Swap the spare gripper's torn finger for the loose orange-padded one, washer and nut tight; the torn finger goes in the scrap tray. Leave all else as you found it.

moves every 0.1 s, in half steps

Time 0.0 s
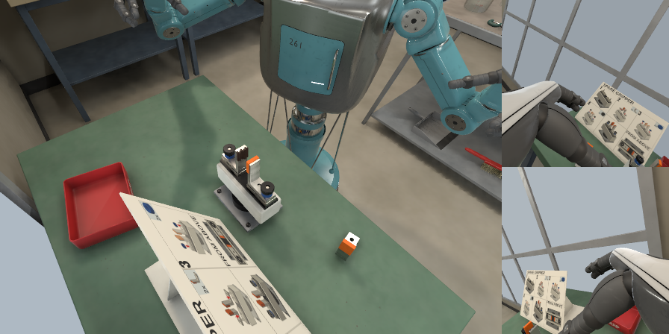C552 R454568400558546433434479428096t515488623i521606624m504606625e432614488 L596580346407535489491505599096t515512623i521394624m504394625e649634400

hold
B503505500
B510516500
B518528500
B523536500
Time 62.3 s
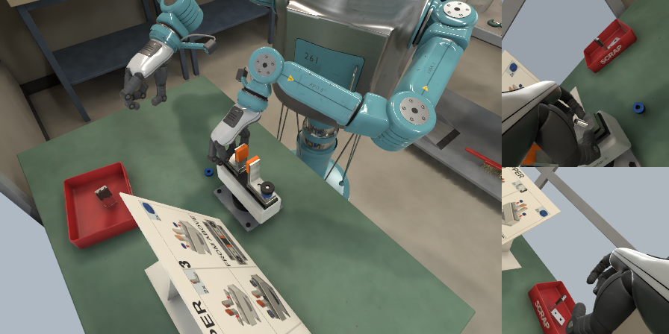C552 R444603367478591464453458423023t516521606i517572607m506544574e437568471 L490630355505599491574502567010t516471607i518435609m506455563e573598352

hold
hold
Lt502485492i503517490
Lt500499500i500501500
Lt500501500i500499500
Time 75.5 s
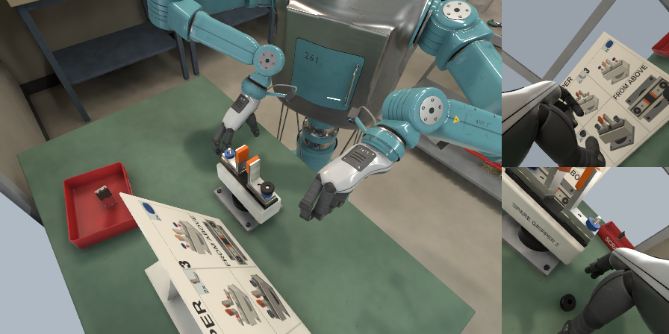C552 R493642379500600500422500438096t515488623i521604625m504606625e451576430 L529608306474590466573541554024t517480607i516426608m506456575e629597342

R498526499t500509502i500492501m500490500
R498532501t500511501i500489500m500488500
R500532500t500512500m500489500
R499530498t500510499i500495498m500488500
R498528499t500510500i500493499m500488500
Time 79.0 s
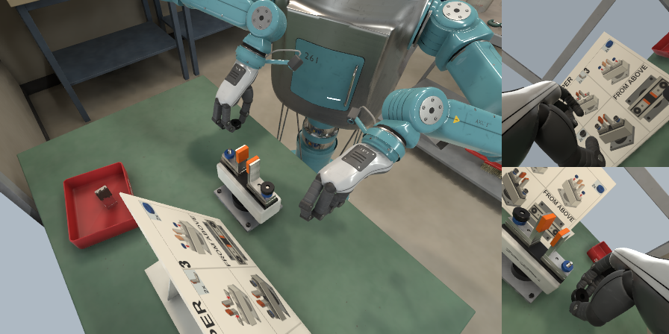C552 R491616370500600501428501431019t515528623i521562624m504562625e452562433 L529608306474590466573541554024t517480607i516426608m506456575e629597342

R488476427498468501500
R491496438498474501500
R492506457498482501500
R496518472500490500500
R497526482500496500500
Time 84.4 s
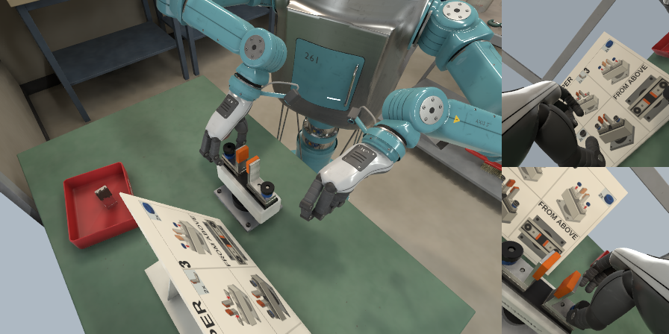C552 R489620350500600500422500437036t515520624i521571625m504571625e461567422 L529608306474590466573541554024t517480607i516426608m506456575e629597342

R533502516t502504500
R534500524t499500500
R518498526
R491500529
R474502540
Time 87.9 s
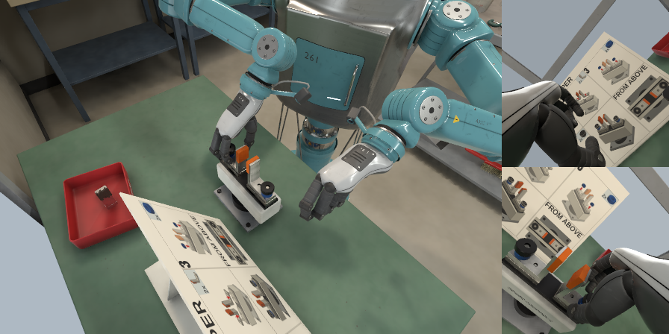C552 R494621353500600500422500438034t517524625i521572626m504572625e462566421 L529608306474590466573541554024t517480607i516426608m506456575e629597342

R491500529
R474502540t499499500m500495499
R468502550m499491498
R470502535m500490498
R472502505i499491499m500496499
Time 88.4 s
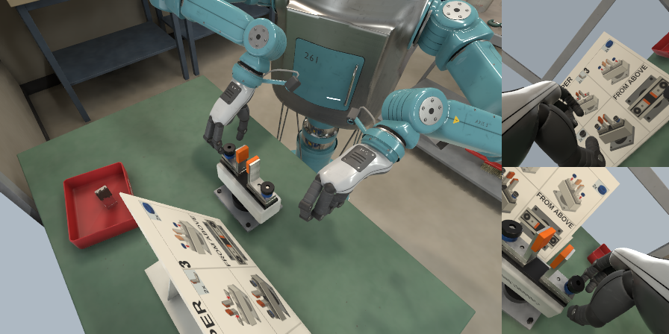C552 R489621361500600500422500438036t515522625i521577626m504570625e455565428 L529608306474590466573541554024t517480607i516426608m506456575e629597342

R473500478i499492499m500501500
R473500468i500497500
R485500469i500501500
R509500471
R523500469
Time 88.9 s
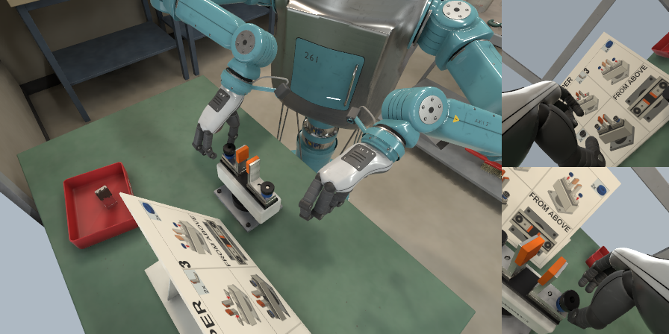C552 R485621355500600501422501438038t510518625i521571625m504571625e457566426 L529608307474590466573541554024t517480607i516426608m506456575e629597342

R525502464t506505500
R526500472t508509500
R529500494t506511499
R533500516t502504499
R534500524t499499500
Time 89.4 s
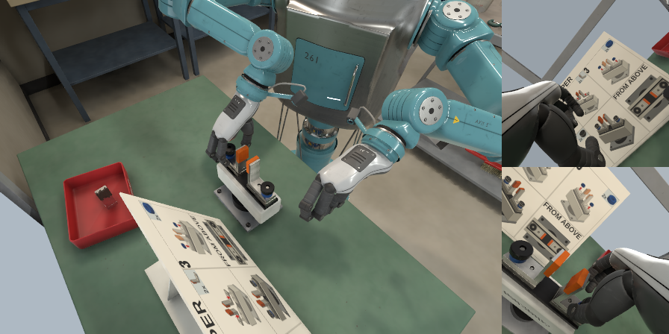C552 R492621352500600500422500438032t517525624i521571625m504571625e462566421 L529608306474590466573541554024t517480607i516426608m506456575e629597342

R518500526
R491500529
R474502540
R468502550m499491499
R471502537m500490499
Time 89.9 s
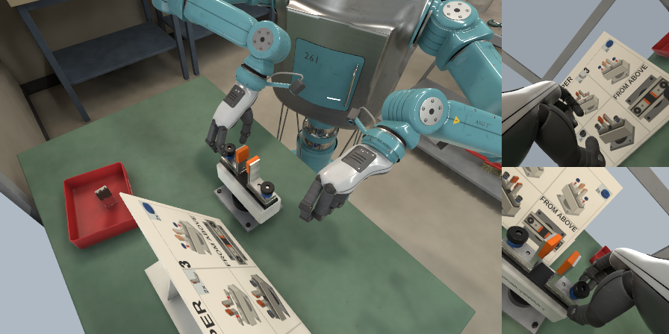C552 R490621359500600499422499438039t516523624i522579626m504573625e457566426 L529608306474590466573541554024t517480607i516426608m506456575e629597342

R472502505i499491499m500496499
R479502485i499492499m500501500
Ri500497500
R497500497i500501500
hold
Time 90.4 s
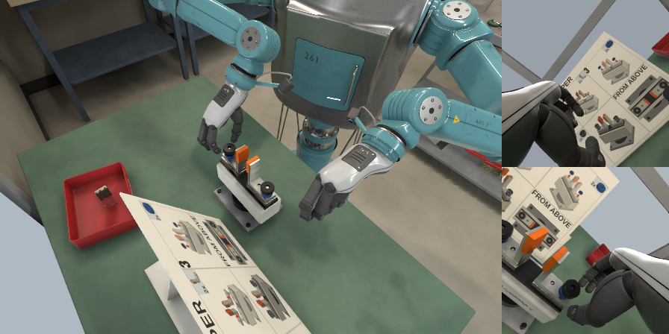C552 R486621359500600500422500438034t515523625i521571625m504571625e455566428 L529608306474590466573541554024t517480607i516426608m506456575e629597342

Ri500501500
R494500493
R482500480
R488500472
R509502471
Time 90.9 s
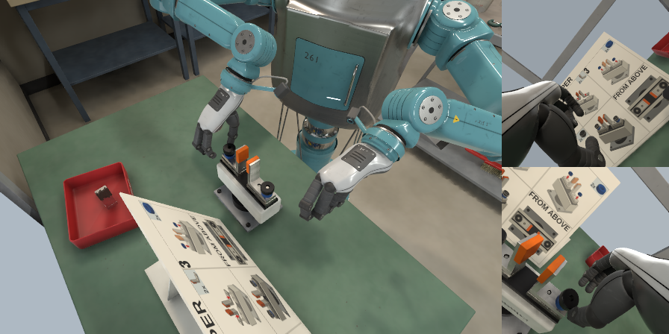C552 R484621356500600501422501438037t512519625i521571625m504571625e456566427 L529608306474590466573541554024t517480607i516426608m506456575e629597342

R522500467
R525500462
R526500472t508509500
R529500494t507511499
R533500516t502505499
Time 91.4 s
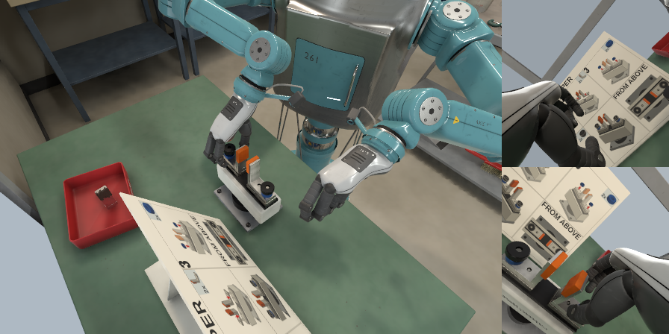C552 R491621351500600500422500438032t517524624i521571625m504571625e462567421 L529608306474590466573541554024t517480607i516426608m506456575e629597342

R534500524t499500500
R518500526t498498500
R491500529
R474502540
R468502550m499492498
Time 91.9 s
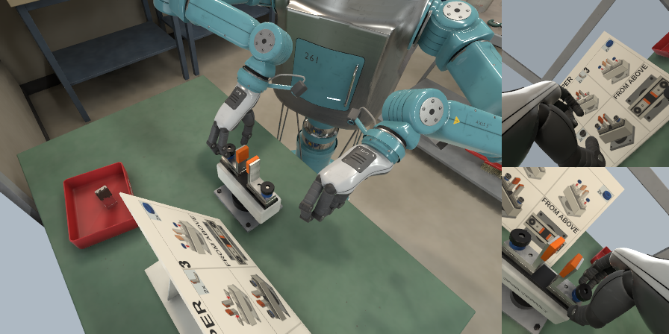C552 R491621358500600499422499437039t515523624i522577626m504576626e459566424 L529608306474590466573541554024t517480607i516426608m506456575e629597342

R471502537m499491498
R472502505i499491499m500497499
R473502478i499492499m500501500
R473502468i500498500
R485502469i500501500
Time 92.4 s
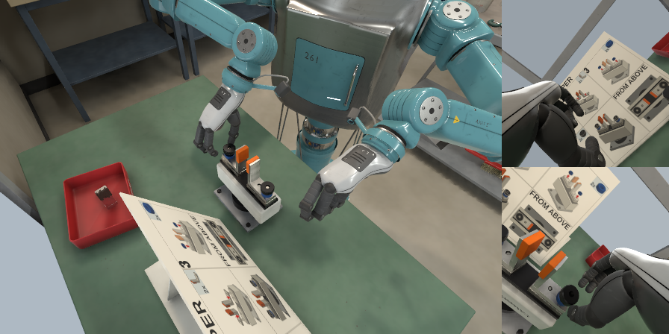C552 R484621357500600500422500438034t515522624i521570625m504571625e455567428 L529608306474590466573541554024t517480607i516426608m506456575e629597342

R507500471
R523500469
R527500463t506505500
R528500472t509508500
R527500493t507511499
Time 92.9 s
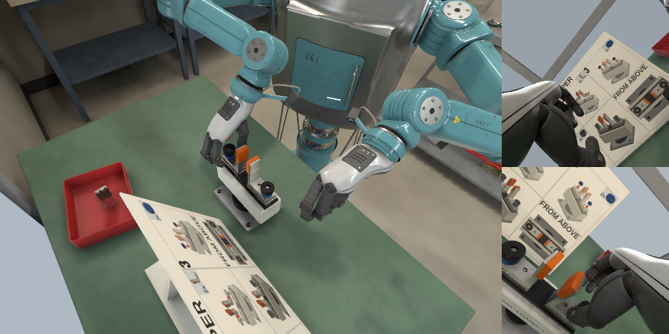C552 R490621350500600501422500438035t516522624i521571625m504571625e461567422 L529608306474590466573541554024t517480607i516426608m506456575e629597342

R531500514t501504500
R534498524t499500500
R519498526t498498500
R492500531
R474502540t499499500m500495499
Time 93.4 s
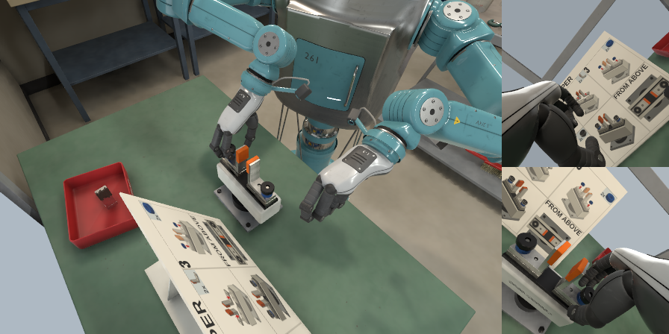C552 R493621356500600499422500438038t516523624i521571625m504579626e460566422 L529608306474590466573541554024t517480607i516426608m506456575e629597342

R468502550m500491499
R470502535m500490499
R472502505i499491499m500497499
R473502478i499492499m500501500
R473502468i500498500
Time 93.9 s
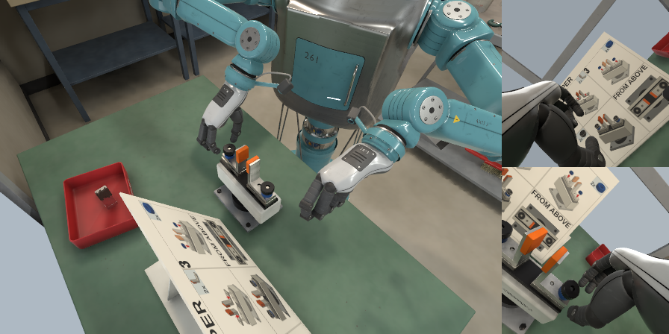C552 R485621358500600500422500438033t515522624i521569625m504570625e455567428 L529608306474590466573541554024t517480607i516426608m506456575e629597342

R485502469i500501500
R509500471m500501500
R523500469
R525500464t506505500
R526500472t508509500
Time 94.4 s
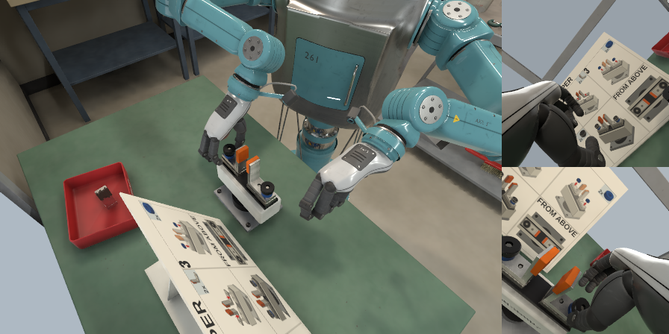C552 R488621351500600501422501438040t514517625i521571625m504571625e460567423 L529608306474590466573541554024t517480607i516426608m506456575e629597342

R529498494t507511499
R533500514t502504500
R534498524t499500500
R518500526t498498500
R491500529
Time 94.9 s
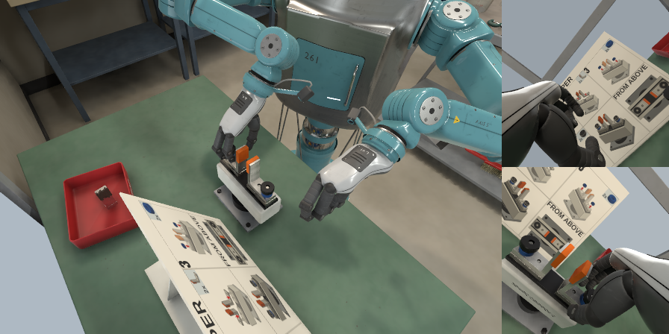C552 R495621354500600499422500437036t516523624i521571625m505577626e462567421 L529608306474590466573541554024t517480607i516426608m506456575e629597342

R473502538m499495499
R468502550m499492498
R469502538m499490498
R472502505i499491499m500496499
R473502478i499493499m500500501
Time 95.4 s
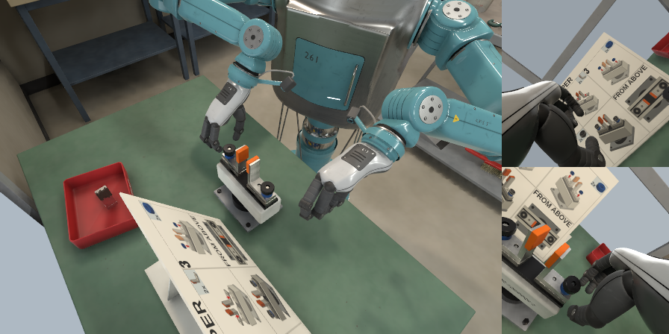C552 R487621360500600500422500438033t515523624i521571625m504569624e455566428 L529608306474590466573541554024t517480607i516426608m506456575e629597342

R473502468i500498500m500502501
R485500469i500501500
R509500471
R523500469
R525500464t506505500
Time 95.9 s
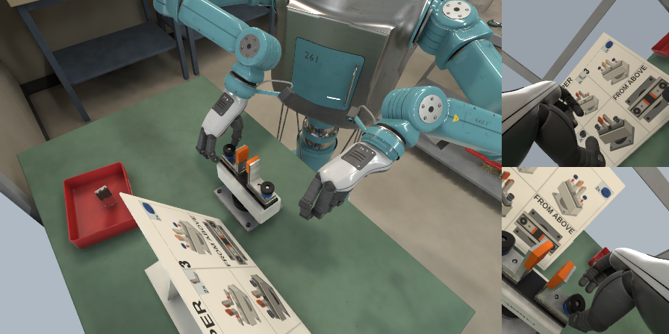C552 R487621353500600501422501438041t509515624i521571625m504571625e458567424 L529608307474590466573541554024t517480607i516426608m506456575e629597342

R526500472t508509500
R529500492t507511500
R533500514t502505500
R534498524t499500500
R518500528t498498500
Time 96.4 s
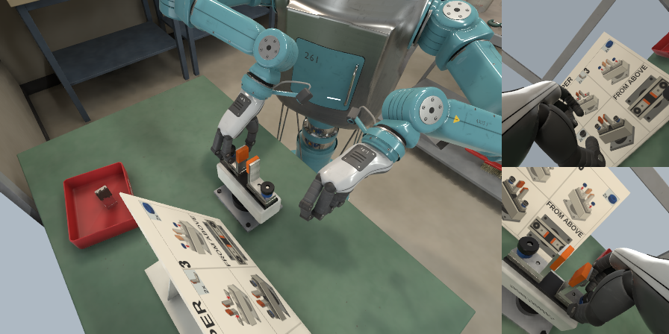C552 R495621353500600500422500438034t516524624i521571625m504574626e462567421 L529608306474590466573541554024t517480607i516426608m506456575e629597342

R492500531
R474502540
R468502548m500491498
R469502538i499497500m500490497
R471502508i498491500
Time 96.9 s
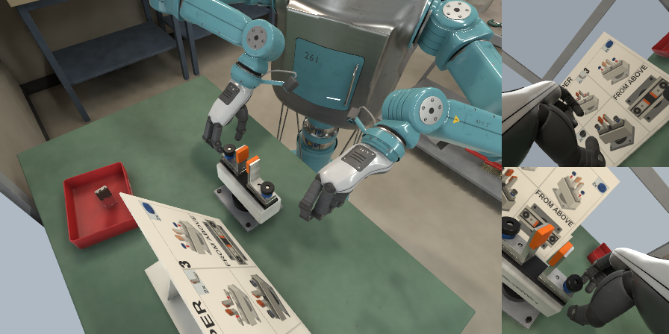C552 R488621362500600500422500438034t515523624i521574626m504569624e455567428 L529608306474590466573541554024t517480607i516426608m506456575e629597342

R473500478i499492499m500501500
R473502468i500498500
R487500468i500501500m500502501
R509500471
R523498469
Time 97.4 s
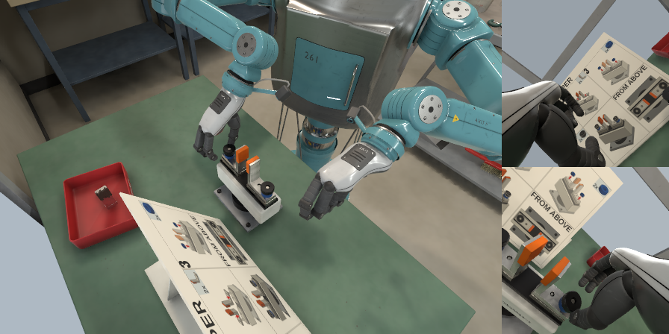C552 R485622355500600501422501438038t507519624i521571625m504571625e457567426 L529608307474590466573541554024t517480607i516426608m506456575e629597342

R525500462t506504500
R531498469t513506500
R533498491t515511500
R533500514t506507499
R532500525t499501500
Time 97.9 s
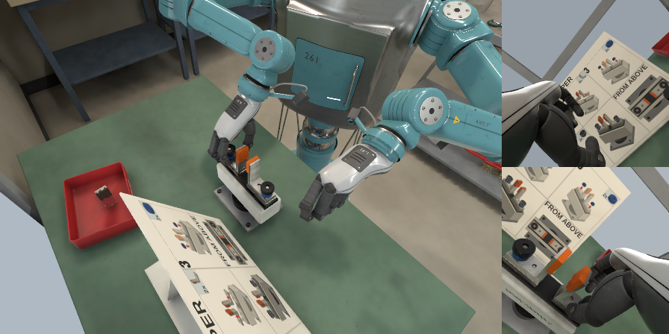C552 R493621352500600500422500438032t519524624i521571625m504571625e462567421 L529608306474590466573541554024t517480607i516426608m506456575e629597342

R518500526t497498500e497490505
R491500529
R474502540t498499500
R468502550m499492498
R469500538m499490498
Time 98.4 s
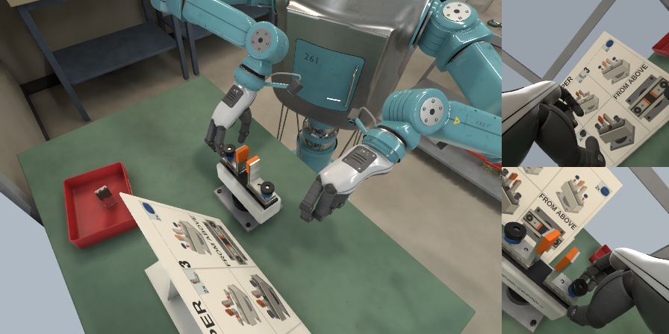C552 R489622360500600500422500438038t515522624i522579626m504572625e457566426 L529608306474590466573541554024t517480607i516426608m506456575e629597342

R471500508i498491499m500495499
R479500485i499492499m500500501
Ri500498500m500502501
R497500497i500501500m500502500
hold
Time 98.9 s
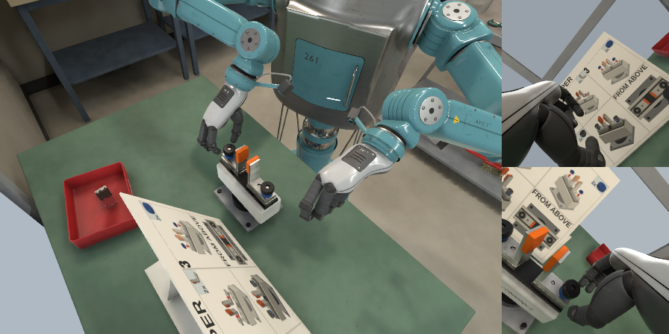C552 R486621359500600500422500438034t515523624i521571625m504571625e455566428 L529608306474590466573541554024t517480607i516426608m506456575e629597342

hold
R490500486
R482500474
R496502470
R517500471
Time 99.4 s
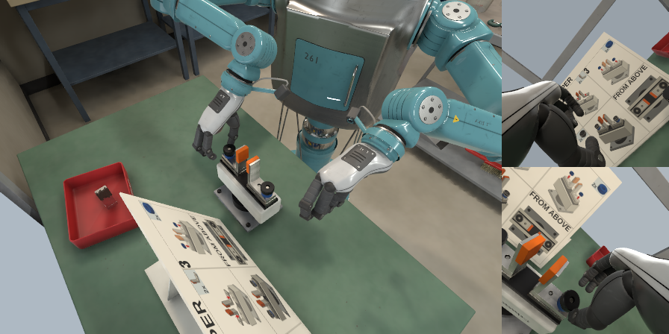C552 R485621355500600501422501438038t510519624i521571625m504571625e456567426 L529608306474590466573541554024t517480607i516426608m506456575e629597342

R526500466t504504500
R525500464t508506500
R530500479t512509500
R528500505498498501500t507510499
R515500519498486501500t501502500
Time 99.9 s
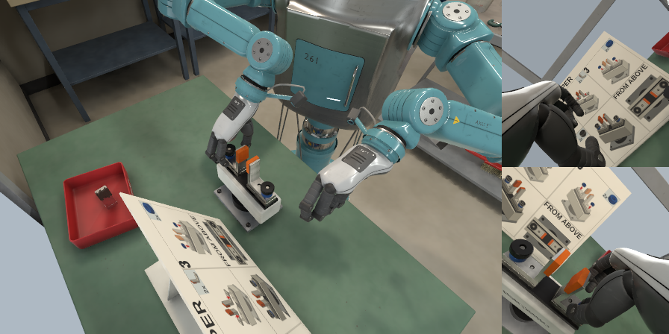C552 R492621351500600500423500436033t518524624i521571625m504571625e461567421 L529608306474590466573541554024t517480607i516426608m506456575e629597341

R497500519500476500500t498499500
R486502518502470499500
R486502518500468500500
R493500512500468500500t499499500
R497500505500472500500
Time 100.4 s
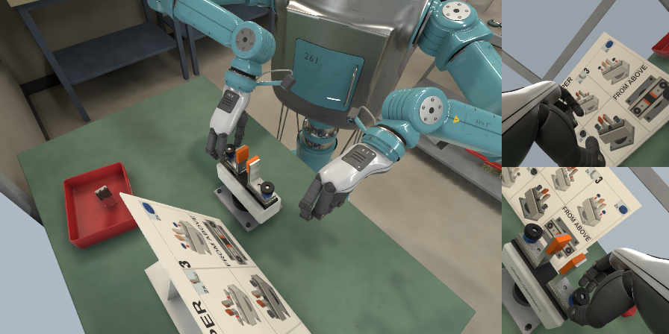C552 R489622355499600500444500417034t516522624i521571625m504571625e454567429 L529608306474590466573541554024t517480607i516426608m506456575e629597342

R500500500500482500500
hold
hold
R498500501t500502500i500497500m500497500
R497500503t500504500i500495500m500495500
hold
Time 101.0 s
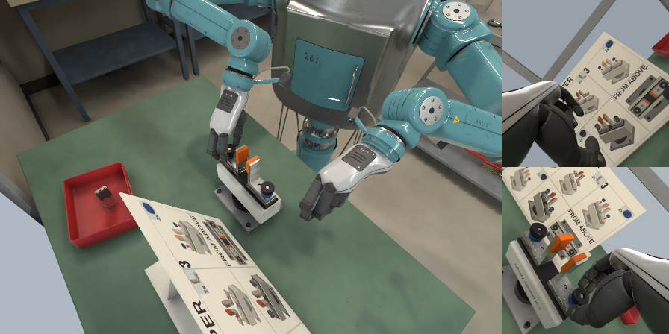C552 R489622356499600500448500415030t516524624i521569625m504569625e452568431 L529608306474590466573541554024t517480607i516426608m506456575e629597342

Rt500504500i500495500m500495500
Ri500495500m500495500
R500500500500504500500t499503500i501500500
R500500500500518500500t500508498i500493498m500498499
R500500500500534500500t503528490i499480493m500492496
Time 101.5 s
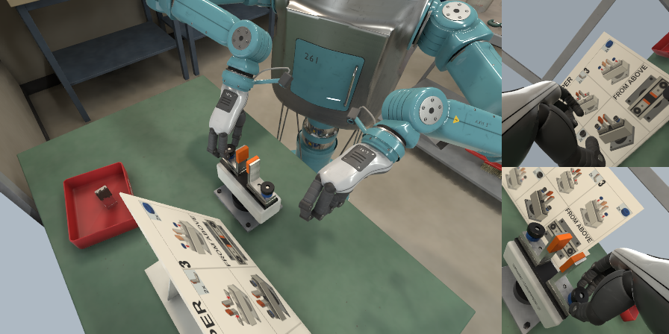C552 R489622356500600500443500418022t515528624i521565626m504564625e453567430 L529608306474590466573541554024t517480607i516426608m506456575e629597342

R500500500500540500500t504536484i499475489m501489494
R500500500500542500500t505534485i499476490m501489495
R498500501500544500500t507536483i497476489m501488495
R500498500500544500500t508530487i495482493m500489496
R500498500500542500500t510529488i494483493
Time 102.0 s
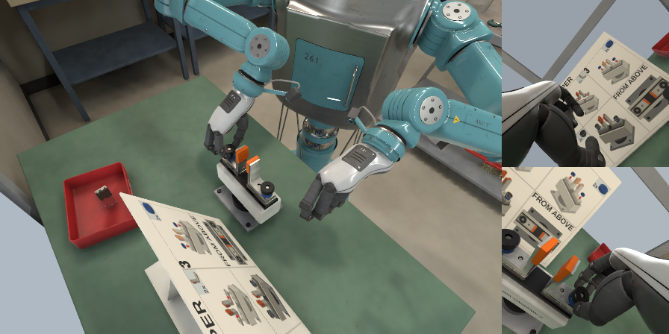C552 R489622356500600500416500445017t510531623i526561624m504564625e460567423 L529608306474590466573541554024t517480607i516426608m506456575e629597342

R498500501500542500500
R499500502500542500500t512527489m501489495
R499500502502544499500t513525491i497484494m501490496e535488476
R499500504502544499500t513522493i497486495m500491497e538474479
R499500504501540502500t514521493i497487495m500492497e539466483
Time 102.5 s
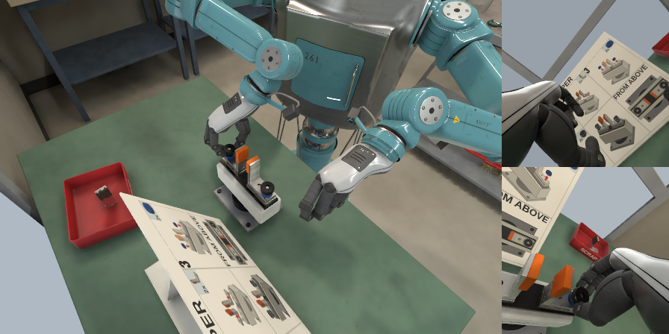C552 R489622356500600500402500482018t510530623i522564625m504562624e468565417 L529608306474590466573541554024t517480607i516426608m506456575e629597342

R500500500500526500500t513519493i498486495m500495498
Rt513518494i498486496m500497499
Rt514521493i498484494m500496498
Rt515526490i498481493m500495498
Rt511520493i499485495m501496498
Rt504507499i500495499m500499500
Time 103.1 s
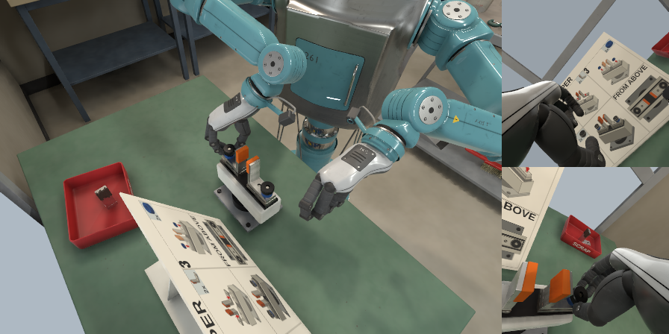C552 R489622356500600500400500492019t511530623i521565625m504561624e471562415 L529608306474590466573541554024t517480607i516426608m506456575e629597342

Rt500499500i500501500m500501500
Rt500498500m500502500
Rt501498500i500502500m500502500
R502500499t501498500i500502500m500502500
Rt502495500i500505500m500507500
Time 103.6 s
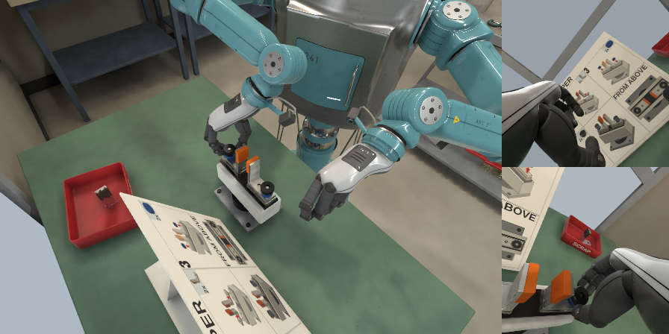C552 R489622356500600500400500493025t510527623i522567626m504564624e471562415 L529608306474590466573541554024t517480607i516426608m506456575e629597342

Rt503490501i500510500m500514501
Rt503485501i499514500m500517501
Rt503487501i499512500m500513501
Rt502492500m500507500
hold
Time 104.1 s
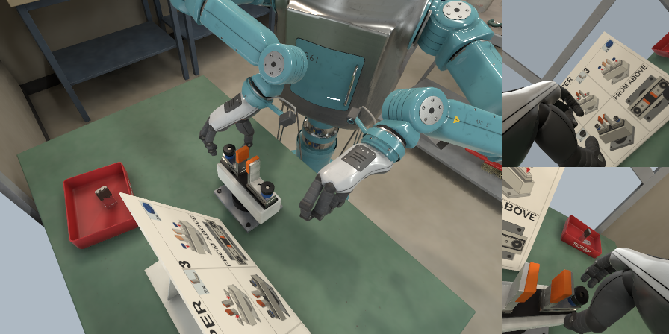C552 R489622356500600500400500493058t514510625i521583626m504583626e471562415 L529608306474590466573541554024t517480607i516426608m506456575e629597342

hold
hold
R500494500
R499470502e502476506
R496444507498498501500e505448517
R493436521493492504500
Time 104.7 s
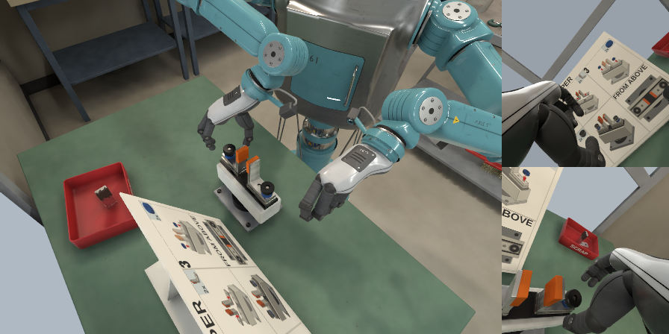C552 R489616356500600500400500492060t515510624i521584626m504584625e472557417 L529608306474590466573541554024t517480607i516426608m506456575e629597342

R489442534486484508500
R483450544480478510500e463446562
R482456548478476510500e462442575
R483458550477476508500
R484460546479478508500
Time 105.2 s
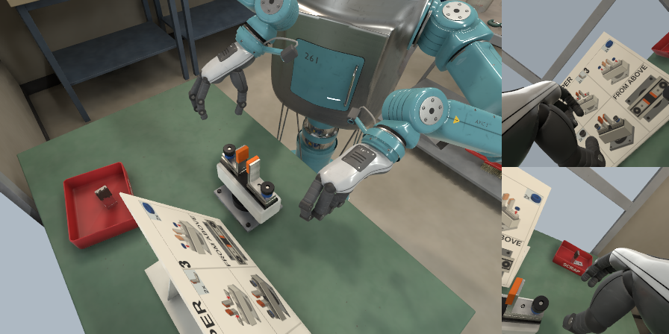C552 R484602367494598481404489474060t515510624i521584626m504584625e462544434 L529608306474590466573541554024t517480607i516426608m506456575e629597342

R485468537485482506500
R491478527491488505500
R495490514495494504500
hold
hold
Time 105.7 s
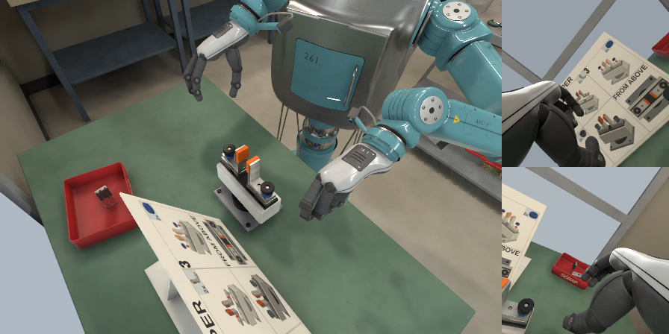C552 R482597373492595471408482466060t515510624i521584626m504584625e456542443 L529608306474590466573541554024t517480607i516426608m506456575e629597342

hold
hold
hold
hold
hold
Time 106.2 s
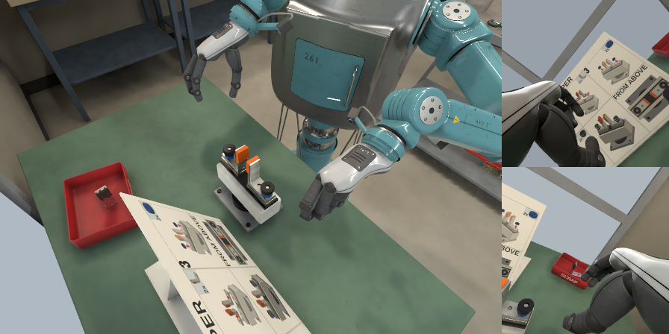C552 R482597373492596471408482466060t515510624i521584626m504584625e456542443 L529608306474590466573541554024t517480607i516426608m506456575e629597342

hold
hold
hold
hold
hold
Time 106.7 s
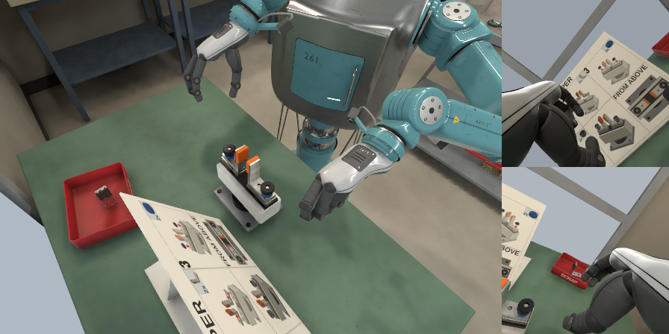C552 R482597373492596471408482466060t515510624i521584626m504584625e456542443 L529608306474590466573541554024t517480607i516426608m506456575e629597342

done
